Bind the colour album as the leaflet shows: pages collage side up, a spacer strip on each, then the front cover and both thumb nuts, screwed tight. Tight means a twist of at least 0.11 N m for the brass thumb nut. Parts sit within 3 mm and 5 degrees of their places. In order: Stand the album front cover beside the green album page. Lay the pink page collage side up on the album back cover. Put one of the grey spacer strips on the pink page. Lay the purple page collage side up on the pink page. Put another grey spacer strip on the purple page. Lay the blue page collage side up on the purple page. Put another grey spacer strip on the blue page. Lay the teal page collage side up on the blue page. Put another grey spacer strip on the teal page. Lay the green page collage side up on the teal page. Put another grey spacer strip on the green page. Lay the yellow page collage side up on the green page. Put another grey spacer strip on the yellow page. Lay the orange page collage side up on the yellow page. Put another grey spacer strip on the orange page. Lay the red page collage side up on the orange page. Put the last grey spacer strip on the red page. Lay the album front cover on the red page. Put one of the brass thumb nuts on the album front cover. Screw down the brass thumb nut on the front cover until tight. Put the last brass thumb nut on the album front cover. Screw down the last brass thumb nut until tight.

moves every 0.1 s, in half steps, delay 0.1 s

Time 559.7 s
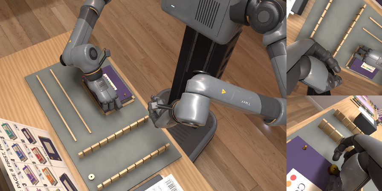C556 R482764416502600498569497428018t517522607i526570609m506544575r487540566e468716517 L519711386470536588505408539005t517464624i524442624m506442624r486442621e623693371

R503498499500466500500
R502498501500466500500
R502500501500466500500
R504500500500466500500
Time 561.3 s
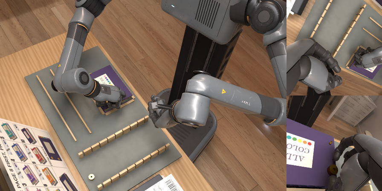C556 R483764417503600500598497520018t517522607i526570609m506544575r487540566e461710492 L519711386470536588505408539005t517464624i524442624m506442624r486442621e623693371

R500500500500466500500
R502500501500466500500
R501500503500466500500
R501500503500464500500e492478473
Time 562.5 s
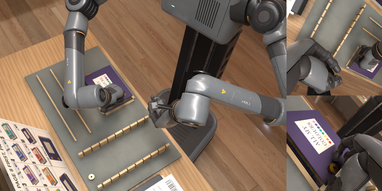C556 R483764417502600502551497586018t517522607i526570609m506544575r487540566e456694472 L519712386470536588505408539005t517464624i524442624m506442624r486442621e623693371

R502498501500464500500e499470474
R499498502500464500500e499476477
R499500502500466500500e501476478
R499500502500466500500e501474478
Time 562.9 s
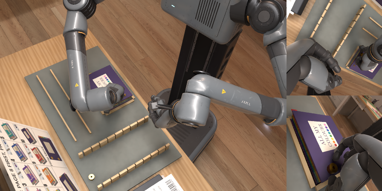C556 R483764417501600503530497595018t517522607i526570609m506544575r487540566e456689468 L519712386470536588505408539005t517464624i524442624m506442624r486442621e623693371

R501500503500466500500e502478480
R501500503500466500500
R499500502500464500500e501480482
R500500500500464500500e503472479
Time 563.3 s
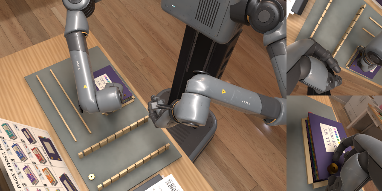C556 R483764418500600503504497600018t517522607i526570609m506544575r487540566e456685464 L519711386470536588505408539005t517464624i524442624m506442624r486442621e623693371

R500500500500468500500e503478483
R499500502500474500500
R499502502500480500500
hold
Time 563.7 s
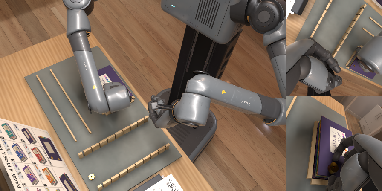C556 R483764418500600503480497598018t517522607i526570609m506544575r487540566e456680461 L519712386470536588505408539005t517464624i524442624m506442624r486442621e623693371

hold
hold
Rt500505500i499495500
hold
Ri499495500
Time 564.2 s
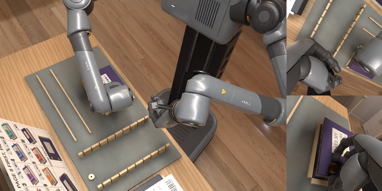C556 R483765418500600503476497597017t517523607i526569609m506544575r487540566e456680460 L519711386470536588505408539005t517464624i524442624m506442624r486442621e623693371

Rt500502500i499495500
Ri499495500
Rt500502500i499495500
Rt500503500i500500499
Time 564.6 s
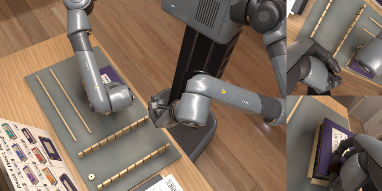C556 R483765418500600503476497597009t517528607i525562609m506544575r487540566e456680461 L519711386470536588505408539005t517464624i524442624m506442624r486442621e623693371

R500500500t500504500i500501499
Rt501501499i500496498
Rt501505498i499491497m500500497r500500498
Rt501509496i499487495r500500497
Rt501511495i499488494m500500497r500500497
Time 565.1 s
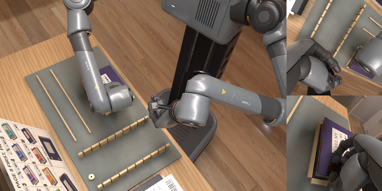C556 R483765418500600503476497597006t517529607i525560609m506544574r487540566e456680461 L519711386470536588505408539005t517464624i524442624m506442624r486442621e623693371

Rt502512495i499488494m500500497r500500497
Rm500500497r500500497
R502500501500498500500m500500497r500500497
Rm500500497r500500497
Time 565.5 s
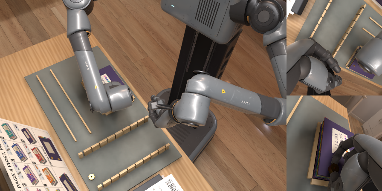C556 R483765418500600503476497597005t516530607i525559609m506544569r487540561e456680461 L519711386470536588505408539005t517464624i524442624m506442624r486442621e623693371

hold
Rm500500497r500501498
hold
R501500498500504500500
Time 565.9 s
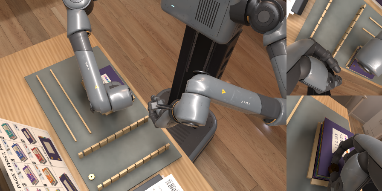C556 R483765418500600503475497597005t516530607i525559609m506544566r487541558e456680461 L519711386470536588505408539005t517464624i524442624m506442624r486442621e623693371

R503500499500510500500m500501498r500501499
R503500499499520502500
R500500500500528500500
R500500500500534500500
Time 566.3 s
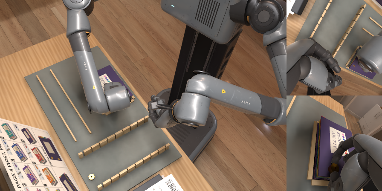C556 R483765418499600503486497599005t516530607i525559609m506545564r487542557e456681461 L519711386470536588505408539005t517464624i524442624m506442624r486442621e623693371

R501500498500536500500t503507497i499491496r500501499
R501500498500534500500t503504498i499494497
R500500500498534499500
R501500498498536499500
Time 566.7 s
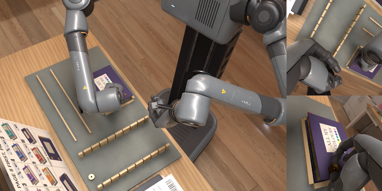C556 R483765418501600503515497599006t516530607i525559609m506545563r486543556e455684464 L519711386470536588505408539005t517464624i524442624m506442624r486442621e623693371

R500500500500534500500
R500500500500534500500
R500500500500534500500
R500500500500534500500
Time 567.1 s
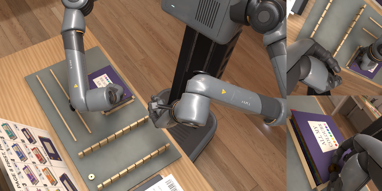C556 R483765417501600503540497591006t516530607i525559609m506545563r486543556e454686467 L519711386470536588505408539005t517464624i524442624m506442624r486442621e623693371

R500500500500534500500t503506498
R500500500500536500500t503507497i500493496
R500500500500536500500
R498500499500534500500t502508497i499492496
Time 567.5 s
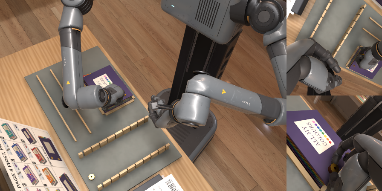C556 R483765417502600503563497578006t517530607i525559609m506545563r486543556e453687472 L519711386470536588505408539005t517464624i524442624m506442624r486442621e623693371

R498500499498534499500t503510496i499491495
R498500499497534501500t503511496i499490495
R498500499500534500500t503512495i499488494
R498500499500534500500
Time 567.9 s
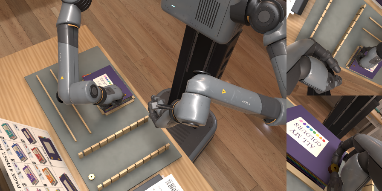C556 R483765417502600502581497559005t516530607i525559609m506545563r486543556e451689477 L519711386470536588505408539005t517464624i524442624m506442624r486442621e623693371

R500500500500536500500
R499500502500536500500t504512495
R497500501498534499500
R497500501497534501500t504511495i499490494
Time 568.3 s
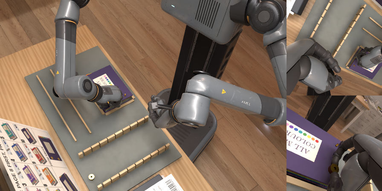C556 R483765417503600502593497536005t516530607i525559609m506545563r486543556e449690483 L519711386470536588505408539005t517464624i524442624m506442624r486442621e623693371

R500500500499534502500t504512495i499489493
R500500500500534500500
R498500499500534500500
R500500500500530500500
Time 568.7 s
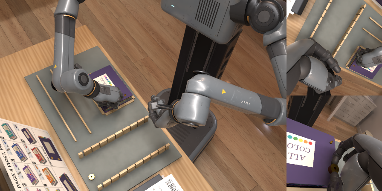C556 R483765417503600501599497511005t516530607i525559609m506545563r486543556e448690490 L519711386470536588505408539005t517464624i524442624m506442624r486442621e623693371

R500500500498524499500t503510496i499490495
R500500500498514499500t504511495i499489494
R500500500500506500500t504512495
Rt503508497i499492496
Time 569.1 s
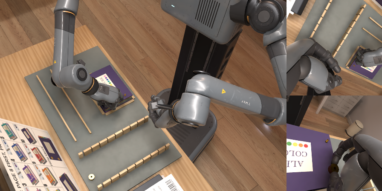C556 R482765417503600500600497498005t516530607i525559609m506545563r486543556e448690493 L519711386470536588505408539005t517464624i524442624m506442624r486442621e623693371

Rt503505498i500495497
hold
R499500502499504502500
R500500500499510502500
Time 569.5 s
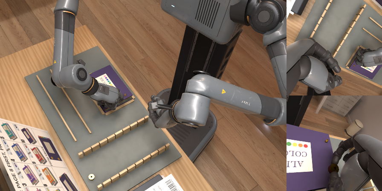C556 R482765417503600500600497497006t517530607i525559609m506545563r486543556e448690494 L519711386470536588505408539005t517464624i524442624m506442624r486442621e623693371

R500500500500520500500
R500500500500530500500
R499500502500534500500
R499500502500536500500t502507497i499493497
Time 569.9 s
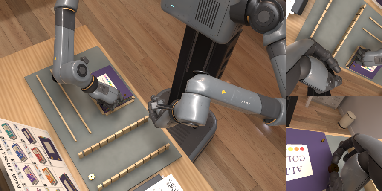C556 R482765416503600500598497481006t517530607i525559609m506545563r486543556e447690497 L519711386470536588505408539005t517464624i524442624m506442624r486442621e623693371

R499500502500536500500t502508497
R499500502498536499500t502509496i499491496
R497500501498536499500t503510496i499490495
R497500501500536500500t503512495i499489494
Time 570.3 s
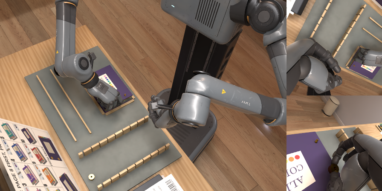C556 R482765416503600499588497452005t517530607i525559609m506545563r486543556e447689506 L519711386470536588505408539005t517464624i524442624m506442624r486442621e623693371

R497500501499536502500
R498500499499536502500
R498500499500534500500t503508497i499492496
R497500501500534500500t503507497i499493496
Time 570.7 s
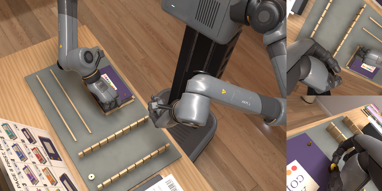C556 R482765416502600498574497433005t517530607i525559609m506545563r486543556e446687510 L519711386470536588505408539005t517464624i524442624m506442624r486442621e623693371

R497500501500536500500t503505498i500495497
R499500502500536500500t502506498i499494497
R499500502500536500500t502507497i499493496
R499500502500536500500t502506498i500494498
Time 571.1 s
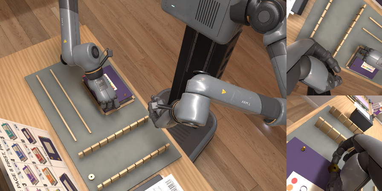C556 R481765417502600498554497416006t517530607i525559609m506545563r486543556e445683513 L519711386470536588505408539005t517464624i524442624m506442624r486442621e623693371

R500500500500536500500t502507497i499493496
R502500501500534500500t502508497i499492496e503504511
R511500497500528500500t502510496i499491495e527558534
R509500496500524500500t503511496i499490495e557610558
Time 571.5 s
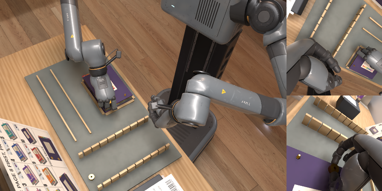C556 R482765416500600497529497404006t516529607i525558609m506545563r486543556e447685517 L519711386470536588505408539005t517464624i524442624m506442624r486442621e623693371

R502500501501522498500t504512494i499489494e574618560
R499500502500522500500e575602547
R500500500502520501500t504512495e572582531
R500500500502520501500e571572522
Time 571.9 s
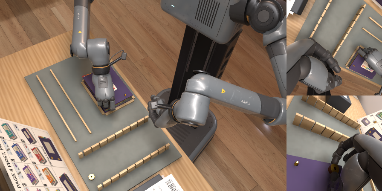C556 R481765417501600497513497401005t516530607i525558609m506545563r486543556e462706527 L519711386470536588505408539005t517464624i524442624m506442624r486442621e623693371

R499500502500514500500e550546512
Re520520505
Ri499490494
Rt503508497i499493496
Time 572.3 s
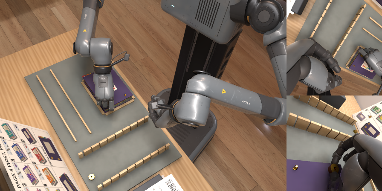C556 R481765417500600497507497400005t517530607i525558609m506545563r486543556e468712529 L519711386470536588505408539005t517464624i524442624m506442624r486442621e623693371

Rt503505498i500496498
R500500500t501502499i500498499e505504498
Rt499500500i500499500e512510500
R500500500t499499500i500501500
Rt500498500i500502500
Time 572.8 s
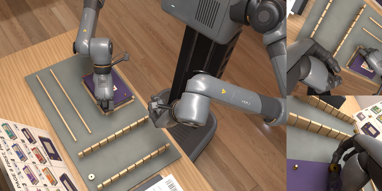C556 R481765417500600497507497400006t516529608i525559610m506545563r486543556e470713529 L519711386470536588505408539005t517464624i524442624m506442624r486442621e623693371

Rt500497500i500502500
Rt500495500i500505500m500500501
Rt501492501i501510500m500499505r500499505
Rt501496500i501508499m500498507
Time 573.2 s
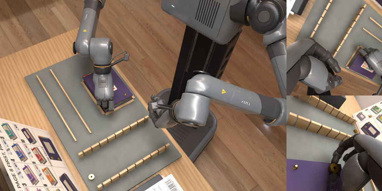C556 R481765417500600497507497400013t516524608i525564610m506545564r486543557e469713529 L519711386470536588505408539005t517464624i524442624m506442624r486442621e623693371

Rt501499500m500499507r500499505
Rm500500506r500499505
Rr500499505
R500498500500498500500
